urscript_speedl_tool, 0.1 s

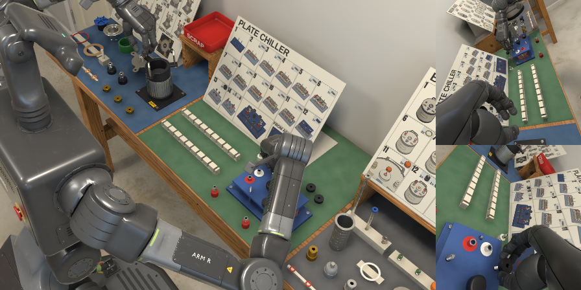R 152 1008 821, 16 98 8, -35 -2 94, 17, tips 15 31 124, 25 61 126, 6 63 125, -10 42 56, -22 42 51. L -217 839 1111, 0 100 0, -87 0 49, 14, tips 15 -32 124, 24 -61 126, 6 -61 125, -10 -40 66, -22 -40 59. Base. Camera 1103, 0 75 67, 100 0 0

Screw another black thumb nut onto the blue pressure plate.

speedl(in_tool([0.000, 0.000, 0.000, 0.00, 0.00, 0.00]), a=5) # right
rq_move(250) # right
set_thumb([0.000, 0.000, 0.000]) # right
set_index([0.000, 0.000, 0.000]) # right
set_middle([0.000, 0.000, 0.000]) # right
set_ring([0.000, 0.000, 0.000]) # right
set_little([0.000, 0.000, 0.000]) # right
speedl(in_tool([0.000, 0.000, 0.000, 0.00, 0.00, 0.00]), a=5) # left
rq_move(218) # left
set_thumb([0.000, 0.000, 0.000]) # left
set_index([0.000, 0.000, 0.000]) # left
set_middle([0.000, 0.000, 0.000]) # left
set_ring([0.000, 0.000, 0.000]) # left
set_little([0.000, 0.000, 0.000]) # left
set_base([0.000, 0.000, 0.00])
